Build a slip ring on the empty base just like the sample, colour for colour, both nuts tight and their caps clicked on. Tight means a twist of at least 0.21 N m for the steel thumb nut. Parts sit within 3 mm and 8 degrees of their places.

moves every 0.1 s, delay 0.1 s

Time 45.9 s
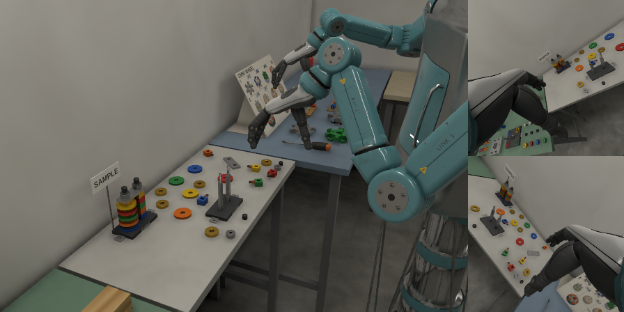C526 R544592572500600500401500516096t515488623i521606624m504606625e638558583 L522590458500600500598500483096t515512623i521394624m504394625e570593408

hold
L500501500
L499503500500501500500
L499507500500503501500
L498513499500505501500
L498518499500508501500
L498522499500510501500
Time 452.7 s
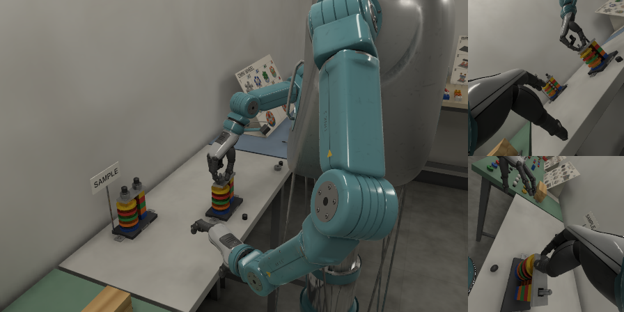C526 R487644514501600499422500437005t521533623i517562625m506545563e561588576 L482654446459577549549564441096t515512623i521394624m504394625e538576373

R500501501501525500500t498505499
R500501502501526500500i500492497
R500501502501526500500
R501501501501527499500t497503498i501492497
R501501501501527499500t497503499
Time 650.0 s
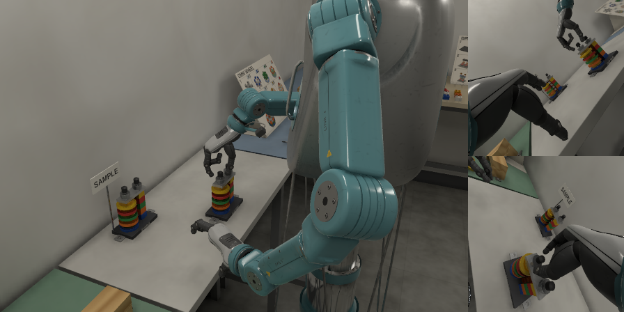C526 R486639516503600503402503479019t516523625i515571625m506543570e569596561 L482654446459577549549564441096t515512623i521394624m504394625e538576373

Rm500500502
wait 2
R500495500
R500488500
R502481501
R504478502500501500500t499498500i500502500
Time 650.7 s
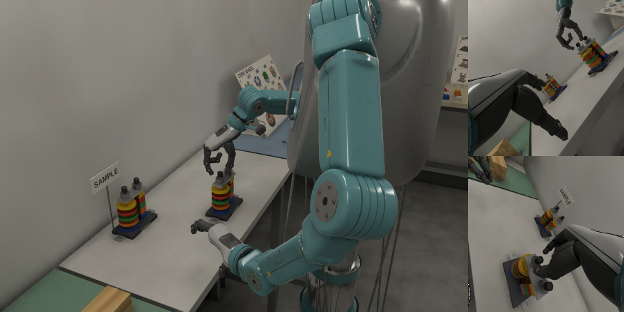C526 R486637516503600503402503479020t516523625i515571625m506543574e568596561 L482654446459577549549564441096t515512623i521394624m504394625e538576373

R511478509499503500500t499497500i500504500
R518480518499505500500t500498500i500502500
R523482526499506501500t500494500i500506500
R524483530500506501500t500498500i500502500
R524486529500506500500t500493500i500506500
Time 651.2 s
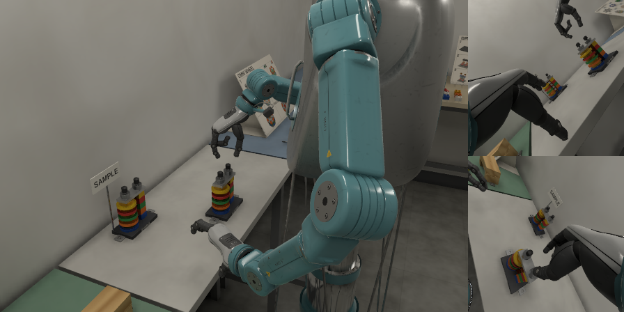C526 R493626523502600501401502485025t515519625i515574625m506543574e574595566 L482654446459577549549564441096t515512623i521394624m504394625e538576373

R524488527500506500500t500498500i500501500
R522489524499505500500t500494500i500506500
R519489522500504500500t500499500i500501500
R516492519500504500500t500494500i500506500
R513494516500503500500t500498500i500502500
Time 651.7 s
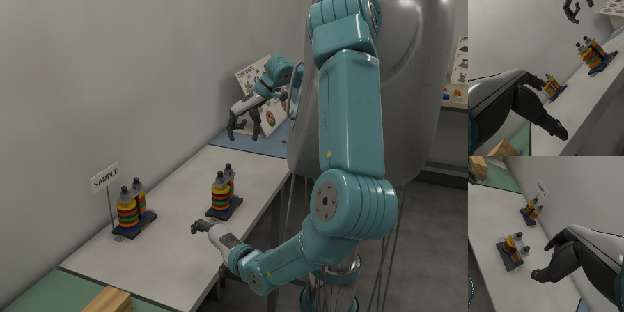C526 R504619537501600500400501494034t515513625i515581625m506543574e587591576 L482654446459577549549564441096t515512623i521394624m504394625e538576373

R510495512500502500500t500493500i500507500
R507496508500502500500t500489500i500511500
R504498504t500484500i500515500
Rt500483499i500516499
Rt501488498i501512498
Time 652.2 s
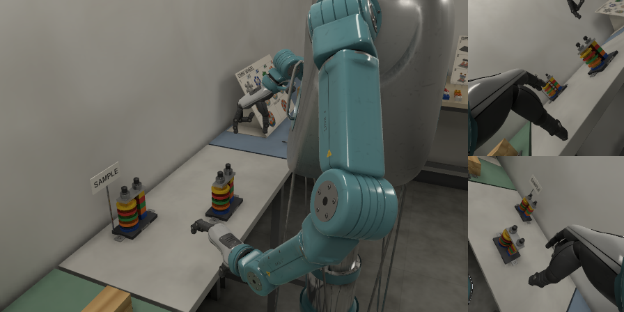C526 R509617542500600500400500498049t515503625i515591626m506543574e593588580 L482654446459577549549564441096t515512623i521394624m504394625e538576373

hold
hold
hold
hold
hold
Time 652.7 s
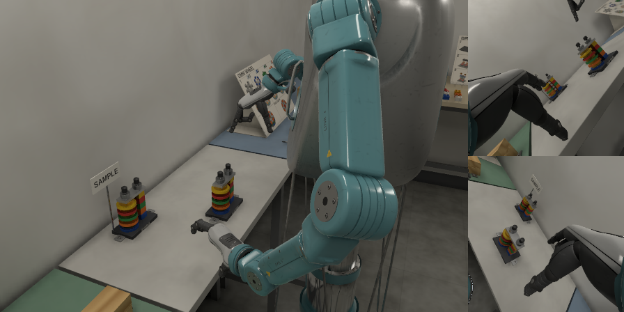C526 R509617542500600500400500498072t515488623i516606624m506543574e593588580 L482654446459577549549564441096t515512623i521394624m504394625e538576373

hold
hold
hold
hold
hold
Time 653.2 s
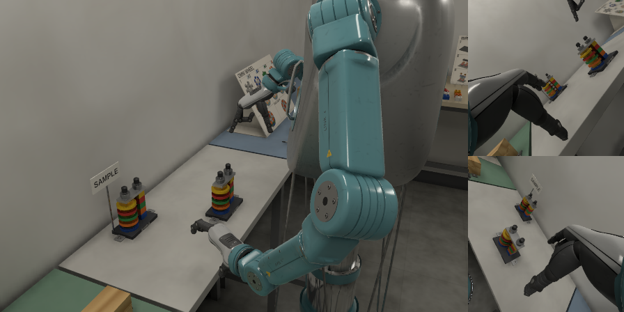C526 R509617542500600500400500498072t515488623i516606624m506543574e593588580 L482654446459577549549564441096t515512623i521394624m504394625e538576373

done
